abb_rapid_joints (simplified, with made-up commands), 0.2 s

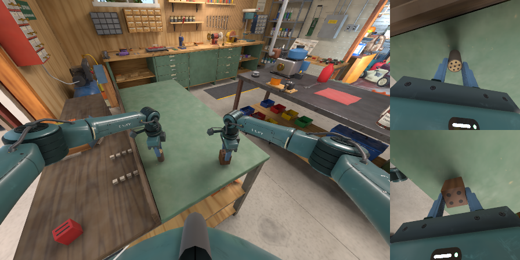R joints 70 24 -83 67 -106 81 -52, 555 -149 66, 0 0 -100, 100 9 0, 47. L joints 78 27 -97 66 -95 74 -47, 564 178 75, 0 -1 -100, 100 4 0, 33. Torso joints 469. Base. Head 0 40. Camera 115 0 587, 77 0 -64, 0 -100 0
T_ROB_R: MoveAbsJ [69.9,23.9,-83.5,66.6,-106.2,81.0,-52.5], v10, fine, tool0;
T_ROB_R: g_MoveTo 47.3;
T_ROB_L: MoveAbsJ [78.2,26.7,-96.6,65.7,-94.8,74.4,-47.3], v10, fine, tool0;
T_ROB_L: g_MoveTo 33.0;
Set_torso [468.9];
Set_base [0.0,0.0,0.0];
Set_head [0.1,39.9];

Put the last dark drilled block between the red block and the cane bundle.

T_ROB_R: MoveAbsJ [72.5,25.2,-82.5,69.4,-104.7,84.3,-51.3], v200, fine, tool0;
T_ROB_R: g_MoveTo 37.4;
T_ROB_L: MoveAbsJ [80.9,28.0,-95.7,68.4,-93.7,77.4,-46.4], v150, fine, tool0;
T_ROB_L: g_MoveTo 0.2;
Set_base [-0.2,0.2,0.0];
